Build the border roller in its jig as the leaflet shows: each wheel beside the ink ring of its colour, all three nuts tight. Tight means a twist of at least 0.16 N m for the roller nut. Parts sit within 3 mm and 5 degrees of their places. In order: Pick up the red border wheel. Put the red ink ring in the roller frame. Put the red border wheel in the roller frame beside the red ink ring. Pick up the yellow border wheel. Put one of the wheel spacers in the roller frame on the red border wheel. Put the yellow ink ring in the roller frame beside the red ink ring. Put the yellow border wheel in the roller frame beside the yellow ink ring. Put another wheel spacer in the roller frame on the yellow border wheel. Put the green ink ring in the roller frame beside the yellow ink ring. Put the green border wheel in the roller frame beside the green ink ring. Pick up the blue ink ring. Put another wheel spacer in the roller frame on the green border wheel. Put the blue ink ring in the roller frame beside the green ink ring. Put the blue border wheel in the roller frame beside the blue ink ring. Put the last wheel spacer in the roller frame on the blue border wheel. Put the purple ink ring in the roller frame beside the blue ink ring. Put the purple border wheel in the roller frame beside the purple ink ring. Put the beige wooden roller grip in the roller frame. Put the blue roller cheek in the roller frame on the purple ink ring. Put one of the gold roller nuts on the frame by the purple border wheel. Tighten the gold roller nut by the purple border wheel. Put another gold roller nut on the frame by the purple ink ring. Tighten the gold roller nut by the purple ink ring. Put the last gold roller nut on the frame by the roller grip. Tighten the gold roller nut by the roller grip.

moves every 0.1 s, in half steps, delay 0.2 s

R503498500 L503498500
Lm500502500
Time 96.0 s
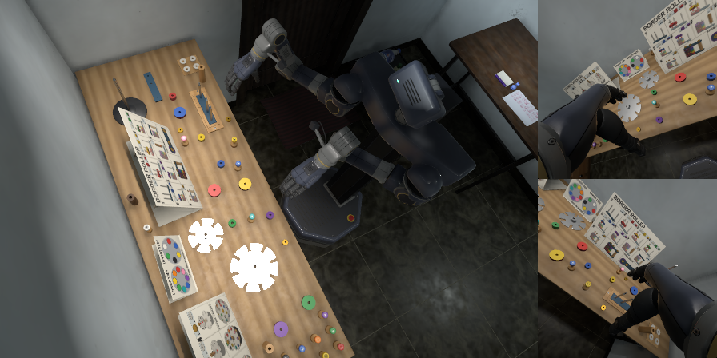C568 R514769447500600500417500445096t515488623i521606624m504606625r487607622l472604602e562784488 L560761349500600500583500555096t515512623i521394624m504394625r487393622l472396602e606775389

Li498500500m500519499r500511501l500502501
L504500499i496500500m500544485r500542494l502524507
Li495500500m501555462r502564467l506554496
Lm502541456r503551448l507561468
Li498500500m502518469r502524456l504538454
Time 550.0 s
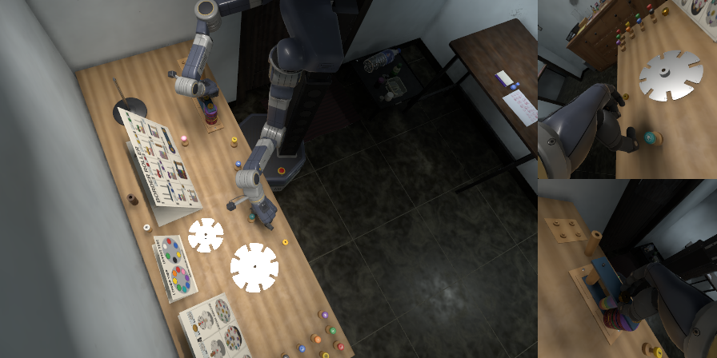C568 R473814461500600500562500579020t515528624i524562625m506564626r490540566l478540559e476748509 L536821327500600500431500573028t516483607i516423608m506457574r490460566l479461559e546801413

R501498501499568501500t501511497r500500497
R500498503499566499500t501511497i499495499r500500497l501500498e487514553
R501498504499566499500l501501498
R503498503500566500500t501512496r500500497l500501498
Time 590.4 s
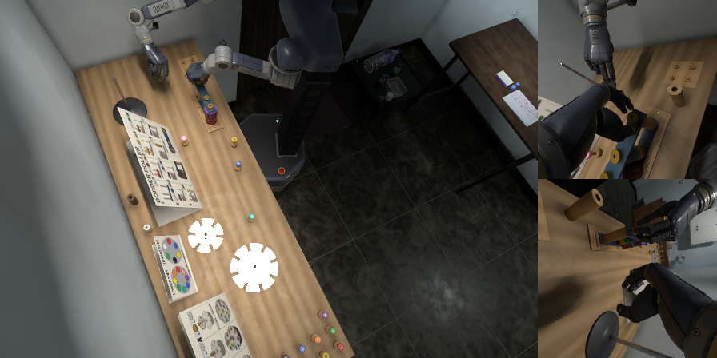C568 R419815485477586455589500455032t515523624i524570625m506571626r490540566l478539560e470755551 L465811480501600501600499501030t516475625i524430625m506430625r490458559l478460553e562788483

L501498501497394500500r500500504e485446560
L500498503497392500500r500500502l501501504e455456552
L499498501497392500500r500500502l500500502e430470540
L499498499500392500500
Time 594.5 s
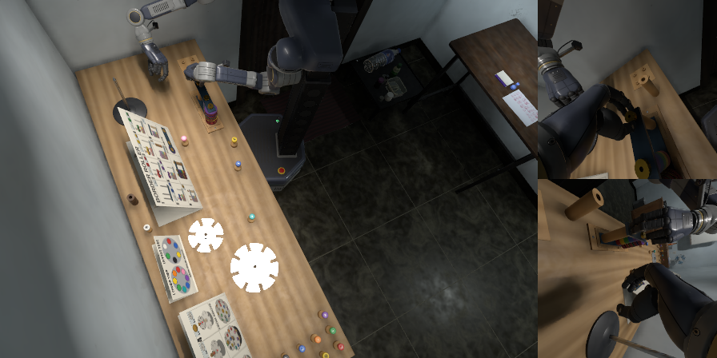C568 R418815485477586455589500455032t515523624i524570625m506571626r490540566l478539560e470755551 L465814480499600500555500417016t515468624i524436625m507438625r490457556l478458551e542797473

L503498500
hold
Lt501493498i499504499m500503499
L503498500500496500500t501500500i500501500m500501500
L503496500500484500500t500501500i500498500m500498500
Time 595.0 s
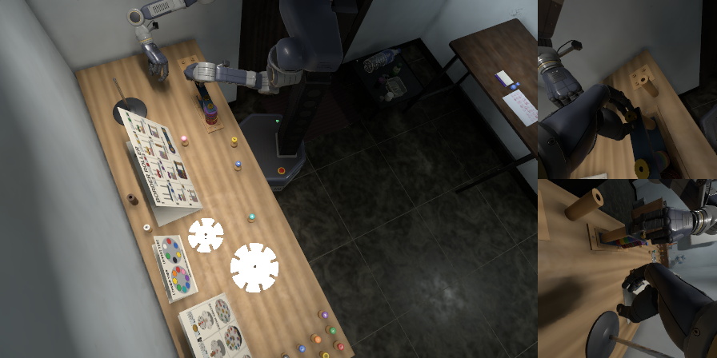C568 R418815485477586455589500455032t515523624i524570625m506571626r490540566l478539560e470755551 L465814480500600501555500417016t515468624i524436625m507438625r490457556l478458551e542797473

L503492500500464500500t500502500i500497500m500497500
L503488500500438500500t500503500i500496500m500496500e550494513
L503486500499412499500t500506500i500495500m500494500r500501502l500501501
L504488502499396499500t500506500i500497500r500504504l501502505
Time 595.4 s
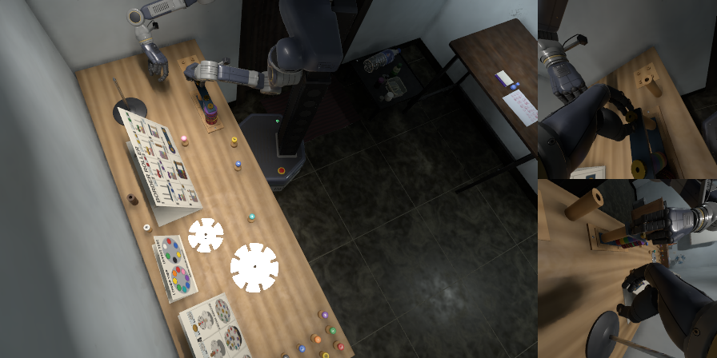C568 R418815485477586455589500455032t515523624i524570625m506571626r490540566l478539560e470755551 L465813480500600501566500425020t515471625i524434625m507436625r490457556l478458551e545797473

L503494500497392500500t500504500r500501505l500501504
L503498500497392500500t500501500r500501503l501502504
L501500501497392500500r500499504l501501504e526440563
L501500501497394500500l501501504
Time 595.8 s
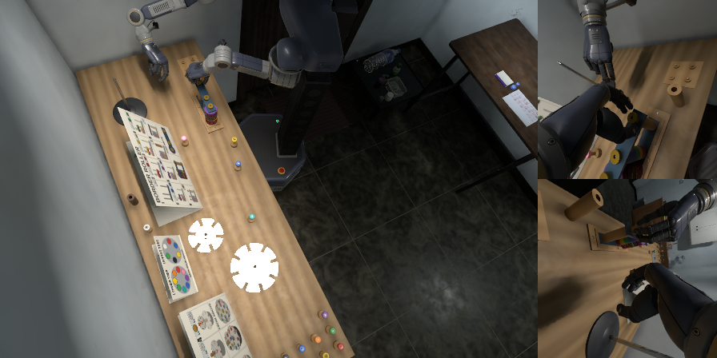C568 R418815485477586455589500455032t515523624i524570625m506571626r490540566l478539560e470755551 L465811480501600501600499501031t515477625i524430625m507430625r490459560l478460555e563787486

L500498500497392500500r500499503
L500496500499392501500r500500502e443466542
L499498499497392500500l500500501e422476531
L499502496497392500500r500501501
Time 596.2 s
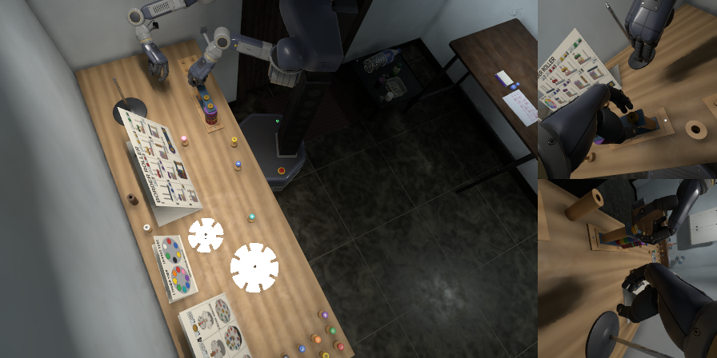C568 R418815485477586455589500455032t515523624i524570625m506571626r490540566l478539560e470755551 L465811481501600502567498574031t515477625i524430625m507430625r490458564l479461559e559776497

L500506497499392499500r500501501
L500510497499402499500
L500510497500420500500
L500506497500448500500
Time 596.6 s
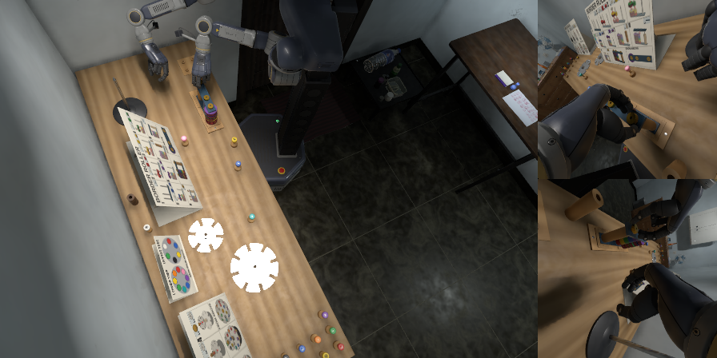C568 R418815485477586455589500455032t515523624i524570625m506571626r490540566l478539560e470755551 L465812480501600500492500600031t515477625i524430625m507430625r490459565l479461560e539766504

L503502497500478500500
hold
hold
hold
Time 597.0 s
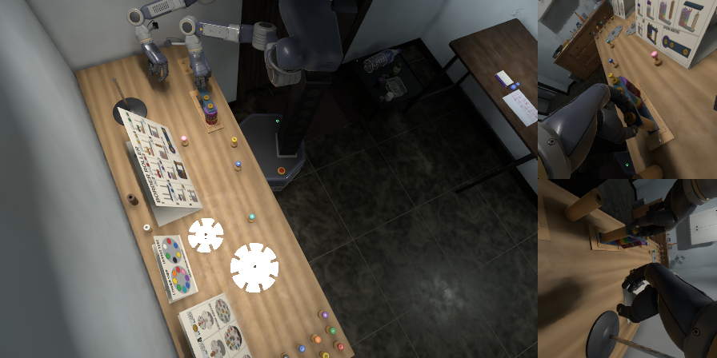C568 R418815485477586455589500455032t515523624i524570625m506571626r490540566l478539560e470755551 L465814480501600500460500592031t515477625i524430625m507430625r490460566l479461560e533763504

hold
hold
hold
L503500500t500495500i499504500m500505500
L503500500501504501500t500494500i499505500
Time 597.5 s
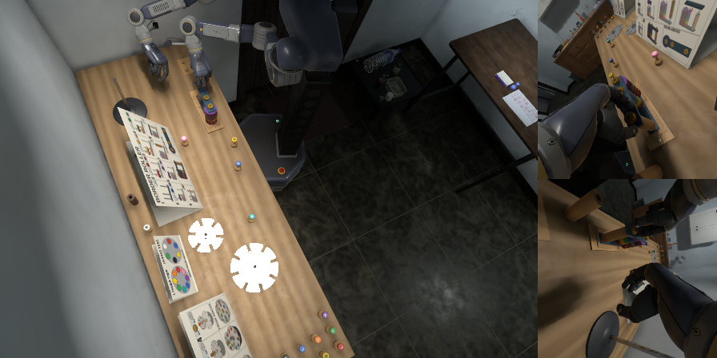C568 R418815485477586455589500455032t515523624i524570625m506571626r490540566l478539560e470755551 L465814480501600500461500592031t515477625i524430625m507430625r490460566l479461560e533763504

L503500500501506501500t500494500i500505500m500505500
L501498499500506500500t500495500i500505500m500506500
L501498499500504500500t500495500i500505500m500501500
L501498499500508500500t500497500i500505500
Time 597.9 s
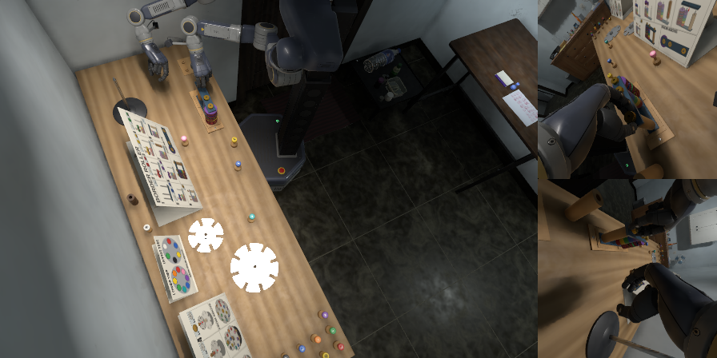C568 R418815485477586455589500455032t515523624i524570625m506571626r490540566l478539560e470755551 L465814481500600500464500593020t515470625i524435625m507435626r490460566l479461560e534764504

L501498499500526500500t500496498i500502499m499504498
L503500497500548500500t501491497i499504498m499508497r500500498l500499498
L504500499500574500500t501489496r500500497l501500497
L504500499500594500500l501499497e583554469
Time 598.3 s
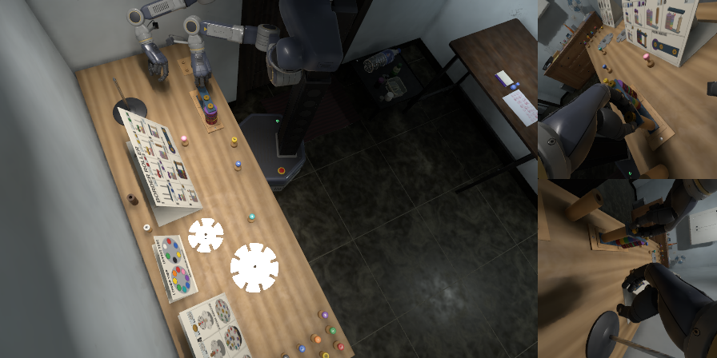C568 R418815485477586455589500455032t515523624i524570625m506571626r490540566l478539560e470755551 L465814480500600500478500598018t515469625i524438626m506436626r490460566l479461560e536765504

L506500497501604501500t499489497i499504499r500500497l501499497
L504498496501606501500t498488497i499505499r500500497
L503500497500606500500t498487496i499506498m500507497l500500498
L502500496500606500500r500500497l500500498e542554439
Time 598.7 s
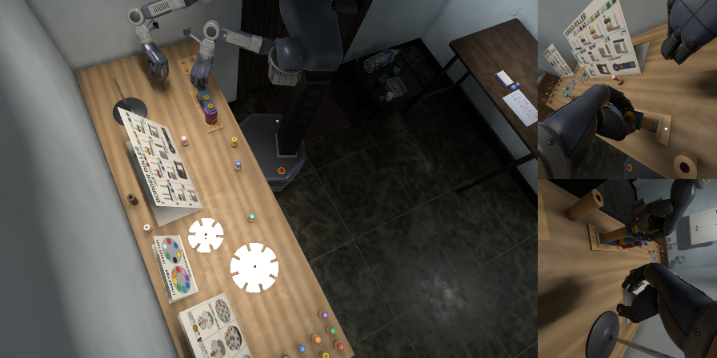C568 R418815485477586455589500455032t515523624i524570625m506571626r490540566l478539560e470755551 L465814481501600501549499587016t517468624i523437625m506437625r490459562l479460556e554775498

L503500494500606500500t498487496l500500498
L503500494501606501500m500507498r500499497l500499498e500556432
L503500494501604501500t497486496l500499498
L502498496501604501500
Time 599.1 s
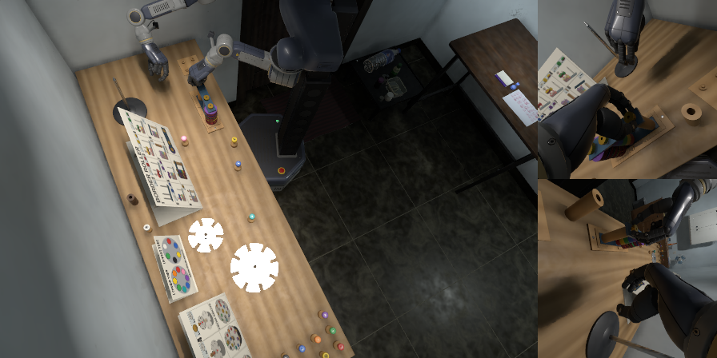C568 R418815485477586455589500455032t515523624i524570625m506571626r490540566l478539560e470755551 L465814481501600500597499524016t517468624i523438625m506437625r490460559l479460553e564787485

L500500494501606499500r499499499l500499499
L502500496501604499500
L502500496503588500500
L502500496503568500500m500508497r500499499e435488521
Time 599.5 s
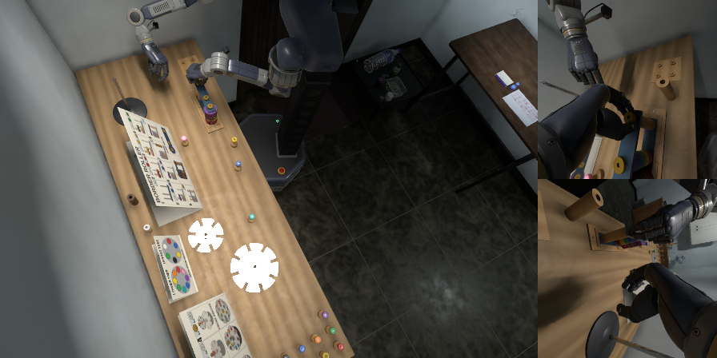C568 R418815485477586455589500455032t515523624i524570625m506571626r490540566l478539560e470755551 L465814480500600499579499438016t515468624i523438625m506436626r490458557l478458551e550798471

L503500497501538499500
L503500497501512499500
Lt498489496i500504499m500507497
Lt497491497i500503499m500506497
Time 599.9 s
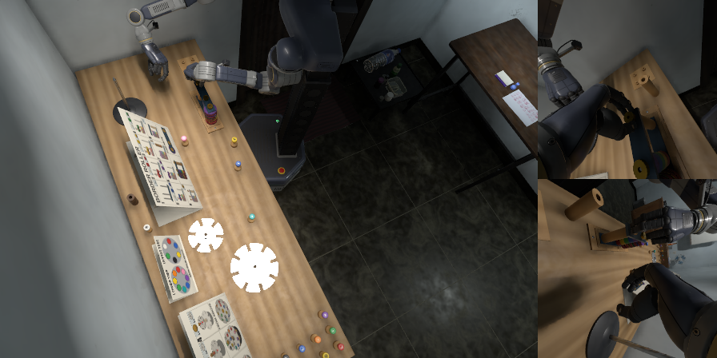C568 R418815485477586455589500455032t515523624i524570625m506571626r490540566l478539560e470755551 L465814480500600500555500416016t515468624i523438625m506436626r490457556l478458551e542797473

Lt498493498m500505498
L501500499500498500500t499498500i499501500m500502500
L501498499500492500500t500501500i499499500m500500501
L501494499500474500500t501502500i500498500m500498500
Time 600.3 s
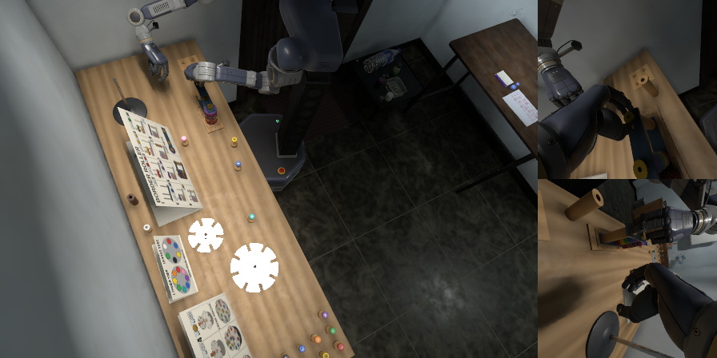C568 R418815485477586455589500455032t515523624i524570625m506571626r490540566l478539560e470755551 L465814480500600500555500417017t515469624i524438625m506436626r490457556l478458551e542797473

L503492500500452500500t500503500i500497500m500497500
L503488500500424500500t500504500i500496500m500496499e561488519
L503486500500402500500t500506500i500494500m500495500r500500503l501502502
L504490502500394500500t500504500m500497499r500501504l500501503
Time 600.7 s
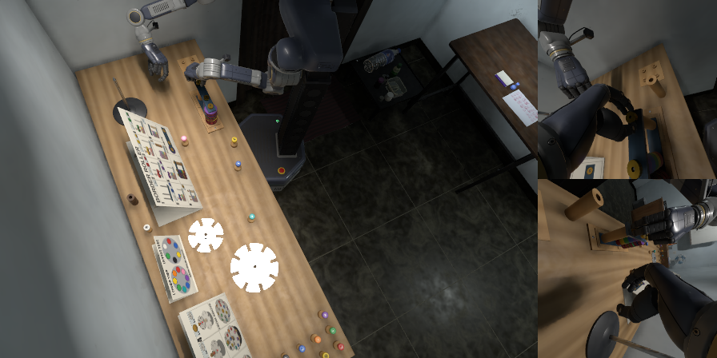C568 R418815485477586455589500455032t515523624i524570625m506571626r490540566l478539560e470755551 L465813480500600500576500435023t515472625i524434625m506433626r490457556l478458551e547797473

L504496502499394499500i500498501r500502507l501502506
L503500503499394499500r500501504e539440562
L503500503497392500500i500501500r500499503l500500503
L501498501497392500500r500500502l500500502e485446560
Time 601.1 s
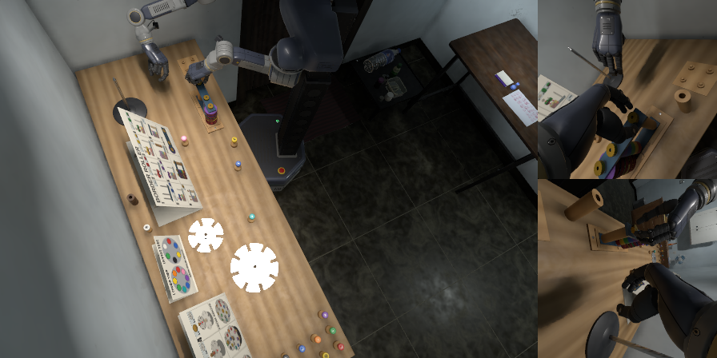C568 R418815485477586455589500455032t515523624i524570625m506571626r490540566l478539560e470755551 L465811480501600501598498521031t515476624i524429626m506430625r490459562l479461557e564785487

L499498501497392500500r500500502l500500502e454458551
L497498500497392500500e429472538
L499498499500392500500r500501501
L500502497500392500500r500501501
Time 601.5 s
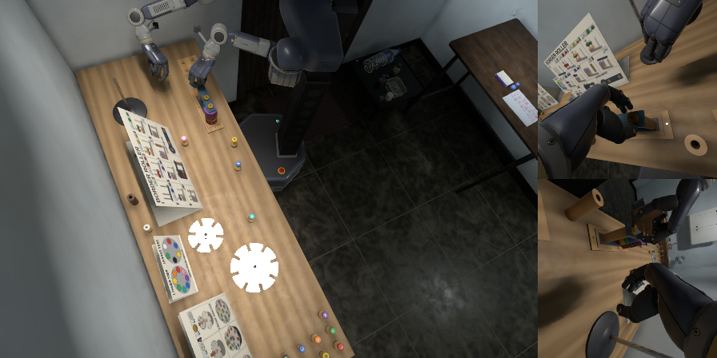C568 R418815485477586455589500455032t515523624i524570625m506571626r490540566l478539560e470755551 L465811481501600501559499580031t515476625i524430625m506429625r490459564l478461559e560777496

L499508499499396499500
L499510499499412499500r500500501
L500508497500432500500
L503504497501462501500
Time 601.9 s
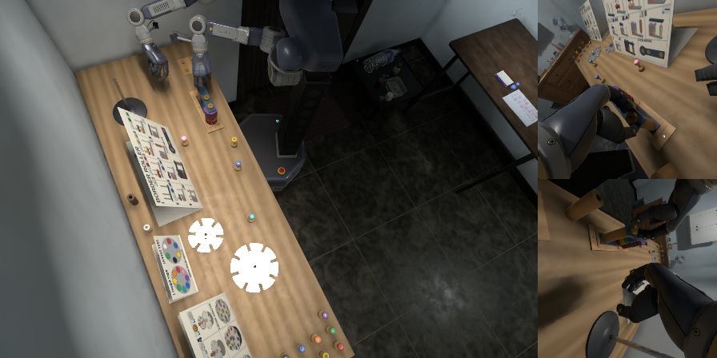C568 R418815485477586455589500455032t515523624i524570625m506571626r490540566l478539560e470755551 L465813480501600500483500599031t515476625i524430625m506429625r490460565l478461559e541767504

hold
hold
L501500499500500500500
hold
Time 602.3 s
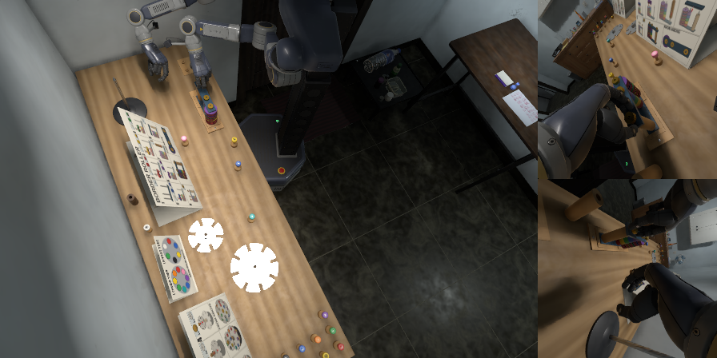C568 R418815485477586455589500455032t515523624i524570625m506571626r490540566l478539560e470755551 L465813480500600500460500592031t515476625i524430625m506429625r490460566l479461559e533763505

L501500499
Lt500495500i500504500m500504500
L503500497500502500500i500505500
L503500497500504500500t500495500i500505500m500505500
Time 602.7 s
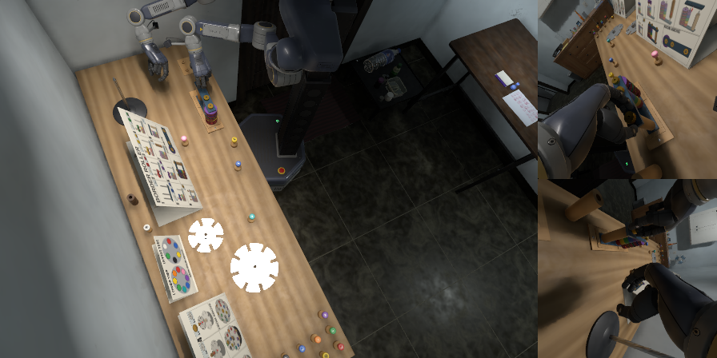C568 R418815485477586455589500455032t515523624i524570625m506571626r490540566l478539560e470755551 L464814480500600500460500592030t515475625i524431625m506430625r490460566l479461559e532763505

L503498500500506500500t500495500i500505500m500505500
L503498500501506501500t500498500i500505500m500505500
L503500497501506501500t500501500i500501500m500505500
L501500499500508500500t500496498i499502499m500501499
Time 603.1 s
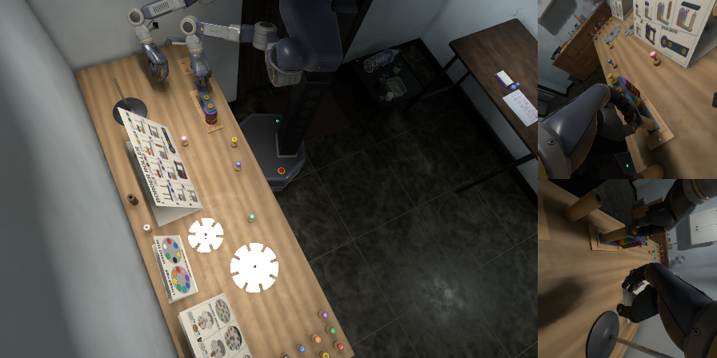C568 R418815485477586455589500455032t515523624i524570625m506571626r490540566l478539560e470755551 L465814480500600500464500593019t515471625i524436626m506436625r490460566l479461559e534763505

L503500500500526500500t501489497i499504498m500502498r500500498l500500499
L503500500500548500500t501485496i499506498m500504498r500500497l501500497
L504498499500574500500t500490498i499505499m500503499e564542481
L504498499500594500500i499506499r500500497
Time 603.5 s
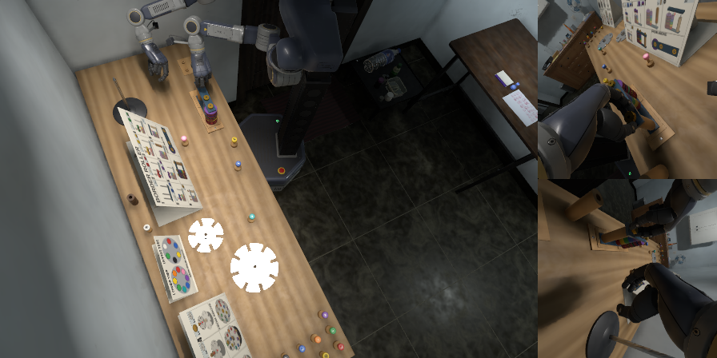C568 R418815485477586455589500455032t515523624i524570625m506571626r490540566l478539560e470755551 L465814481500600500484500599017t516469624i524436625m506437625r490460564l479461558e539766504

L503500497501604501500i499507498m500504498r500500497l501500498
L503500497501606501500t500489497i499508498m500505498l500500498
L503500497500606500500t500488496r500500497l500500498e560554444
L501500499500606500500t500487496i499508498l500500498
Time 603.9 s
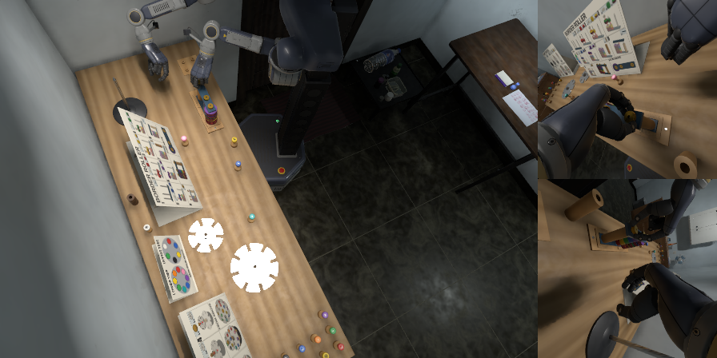C568 R419815485477586455589500455032t515523624i524570625m506571626r490540566l478539560e470755551 L465814480500600501557499582017t516469624i524436625m506437625r490460561l479460555e558778495

L501500499500606500500r500499497l500499498e522552436
L503500497499606501500l500499498
L501500499500606500500r500499498l500499498
L501500499500606500500e449552436
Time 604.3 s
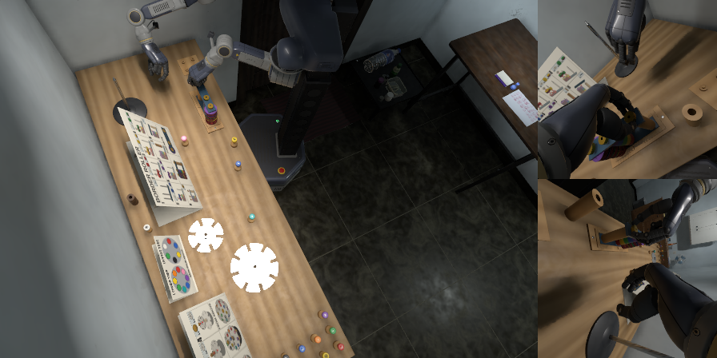C568 R418815485477586455589500455032t515523624i524570625m506571626r490540566l478539560e470755551 L465814480501600500597499524017t515469624i524437625m506437624r490459558l479460553e564787485

L501500499501606501500
L501500499501604499500r499499499l500499499
L503500500501588499500
L503500500501568499500e435484530
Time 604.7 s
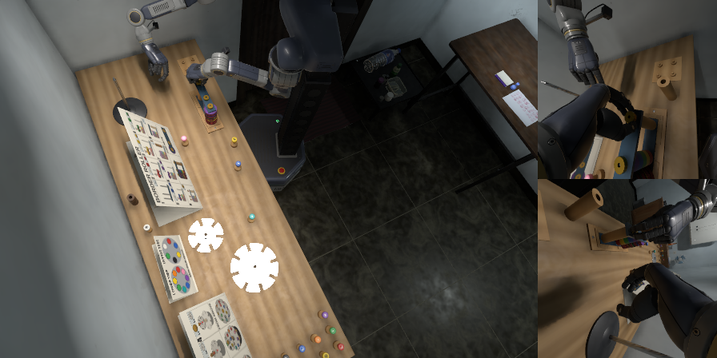C568 R418815485477586455589500455032t515523624i524570625m506571626r490540566l478539560e470755551 L465814480500600499579500438017t515469624i524437626m506437625r490459557l478459551e550798470

L503498500501538499500
L503498500501512499500
L503500500501502499500t501489497i499507498m500503499r500499499
Lt501490497i499506498
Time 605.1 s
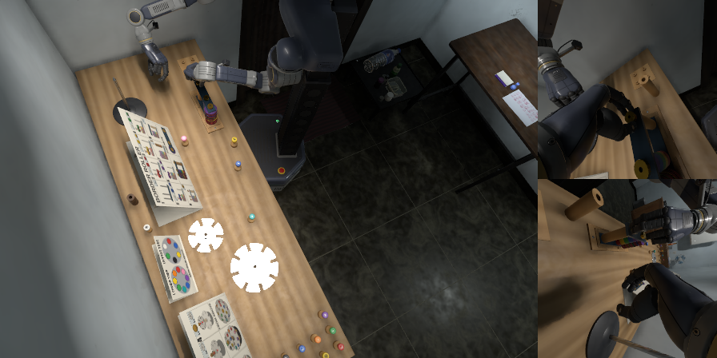C568 R418815485477586455589500455032t515523624i524570625m506571626r490540566l478539560e470755551 L465814480500600500555500417017t515469624i524437626m506437625r490458556l478458551e542797473

Lt500493498i499504498m500502499r500499500
L503500500500498500500t500498500i500502500m500501500r500500501
L503498500500492500500t500501500i500499500m500499500
L504494499500474500500t500502500i500498500m500498500r500501500
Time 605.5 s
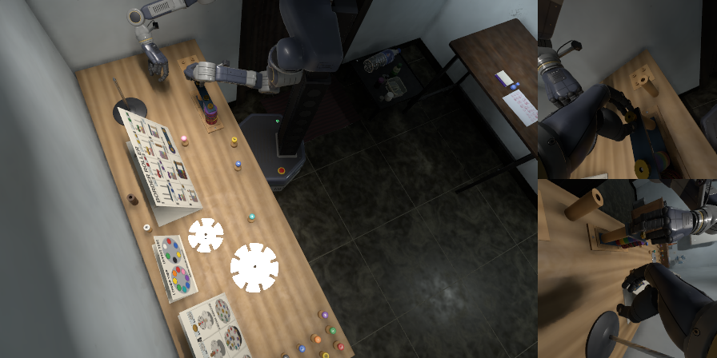C568 R418815485477586455589500455032t515523624i524570625m506571626r490540566l478539560e470755551 L465814480500600500555500417018t515470624i524436625m506437625r490457556l478458551e542797473

L504490499500452500500t500503500i500496500m500496500
L503488500499424499500t500504500i500496500m500496500
L501488501499402499500t500504500i500495500m500495500r500502503l500502504e572474537
L501490501500394500500i500497500m500497500r500501506l500501503
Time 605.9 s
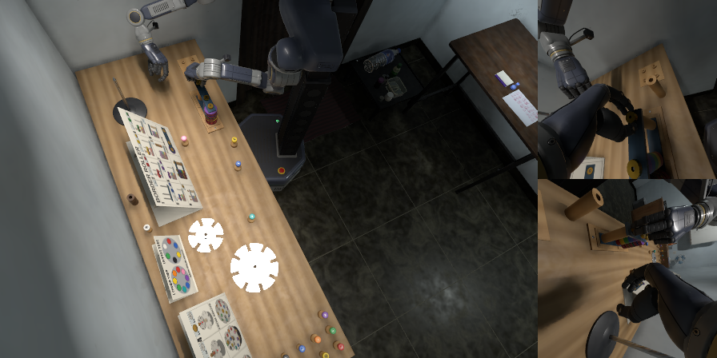C568 R418815485477586455589500455032t515523624i524570625m506571626r490540566l478539560e470755551 L465812480501600500582499443025t515473624i524433626m507433625r490458556l478458551e551796475

L503496500500392500500r500501506l501502506
L503500500497392500500t500501500l501501503e540440564
L501502501497394500500r500500502l500500502
L500498503497394500500r500500502l500500502e483444559
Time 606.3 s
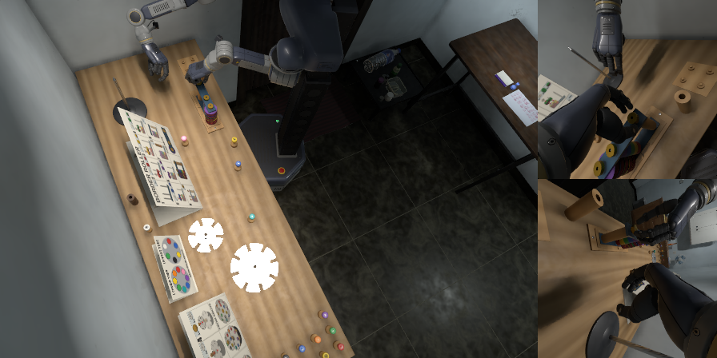C568 R418815485477586455589500455032t515523624i524570625m506571626r490540566l478539560e470755551 L465811480501600501599499511030t515476624i524430626m507430625r490460562l478460556e562788484

L500496503497392500500r500500502e453464543
L500496500497392500500r500500502e431472537
L499500496499392499500r500500502l501500502
L500504497500392500500
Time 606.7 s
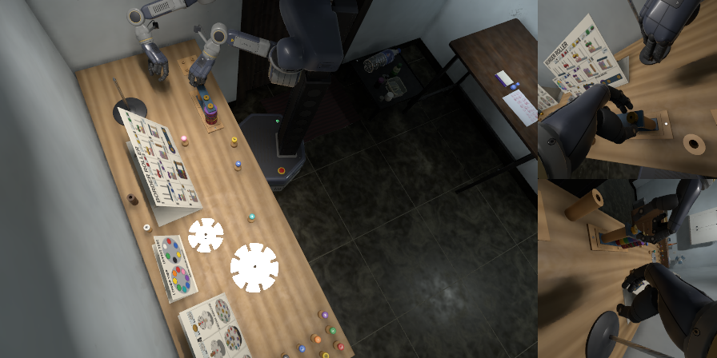C568 R418815485477586455589500455032t515523624i524570625m506571626r490540566l478539560e470755551 L465811481501600501560499580031t515476624i524430626m507430625r490460564l478461558e560777496

L500508497500394500500
L500510497499410499500
L500510497500432500500
L503506497500462500500
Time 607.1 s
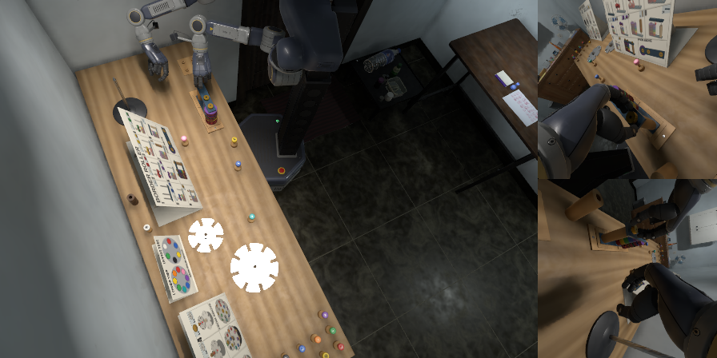C568 R418815485477586455589500455032t515523624i524570625m506571626r490540566l478539560e470755551 L465813481501600500476500597031t515476624i524430626m507430625r490460566l479461560e537765504

hold
hold
hold
hold
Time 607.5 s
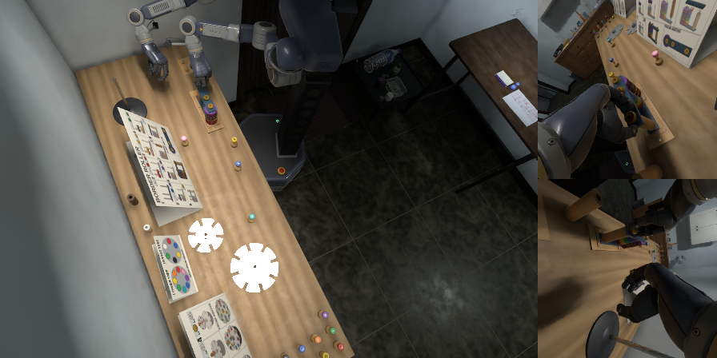C568 R418815485477586455589500455032t515523624i524570625m506571626r490540566l478539560e470755551 L465814480501600500460500592031t515476624i524430626m507430625r490460566l479461560e533763505

hold
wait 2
L501500499501502501500t500495500i500506500m500504501
L501500499501504501500
L501498499500506500500t500495500i500506500m500505500
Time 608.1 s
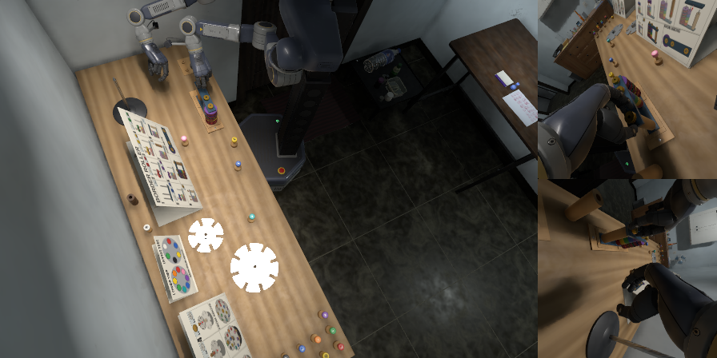C568 R418815485477586455589500455032t515523624i524570625m506571626r490540566l478539560e470755551 L465814480501600500461500592031t515476624i524430626m507430625r490460566l479461560e533763505

L501498499500506500500t500495500i500506500m500506500
L501498499500504500500t500496500i500506500m500503500
L503498500500508500500t500496500i500501500m500500499
L503500500500526500500t500496499i499503499m500503498
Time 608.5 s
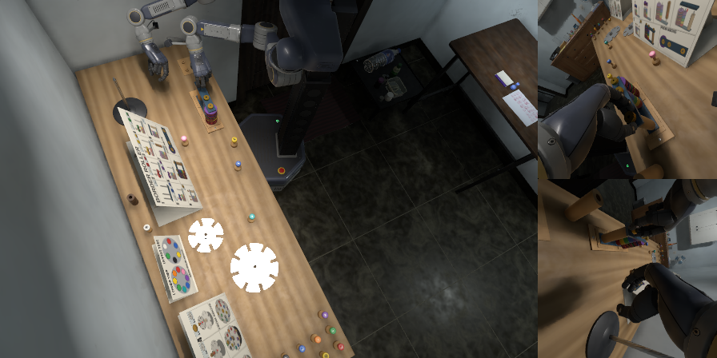C568 R418815485477586455589500455032t515523624i524570625m506571626r490540566l478539560e470755551 L464814480500600500464500593020t515471624i524436626m507435626r490460566l479461560e534763505

L501500499500548500500t500491497i498506497m500507497r500500498l500500498
L501500499500574500500t501487496i498509497m499509497r500500497
L504500499501596501500l501500497e585554471
L504500499501604501500t500487496r500500497
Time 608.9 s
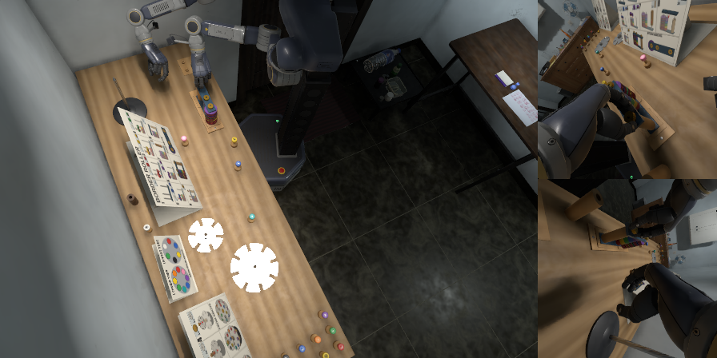C568 R418815485477586455589500455032t515523624i524570625m506571626r490540566l478539560e470755551 L464814480501600500491500600016t516469624i524438625m507436625r490460565l479461559e543768503

L504500499500606500500r500500497l501500498
L503500497500606500500l500500498e565554443
L504502496501606501500t499487496r500500497l500500498
L504500496501606501500e527554435
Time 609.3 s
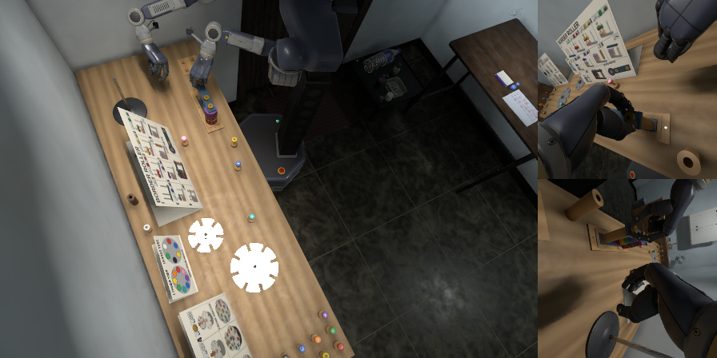C568 R418815485477586455589500455032t515523624i524570625m506571626r490540566l478539560e470755551 L465814481501600501557499582015t517468624i523439625m506437625r490460562l479461556e558777496

L503500494500606500500t498487496r500499497l500499498
L502500496500606500500e473556432
L500500494501606501500
L500500494501606501500r500499498l500499498
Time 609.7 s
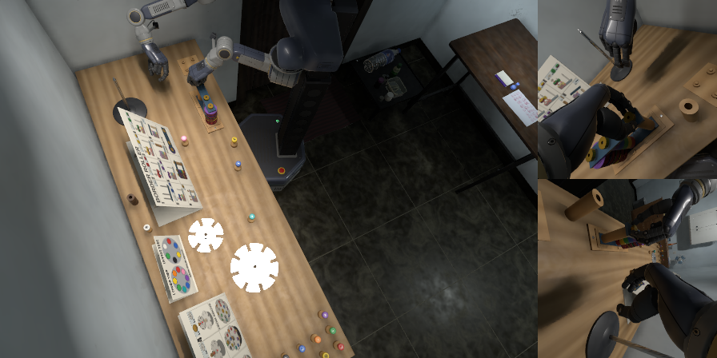C568 R418815485477586455589500455032t515523624i524570625m506571626r490540566l478539560e470755551 L465814481501600500600499504015t516469624i523439625m506437625r490460559l479460553e562792478

L502500496503602500500
L502500496503588500500
L502500496503568500500t498487496r499499499l500499499e434488526
L502500496501538499500
